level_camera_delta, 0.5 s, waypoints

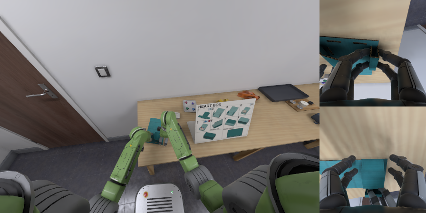R 27 740 337, -9 100 1, -15 0 -99, 79, tips 18 -47 147, 18 48 147, -18 48 147, -18 -47 147. L -99 748 351, 4 91 42, -100 0 9, 13, tips 18 17 145, 18 -12 146, -18 -14 146, -18 15 146. Base. Head -3 49. Camera 774, 0 76 65, 100 0 0

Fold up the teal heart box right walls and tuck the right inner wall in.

R500504500500500500487t500509500i500492500m500492500r500509500 L500500499500500500487t500491497i500514494m500519492r500477490 B500500500 E503500
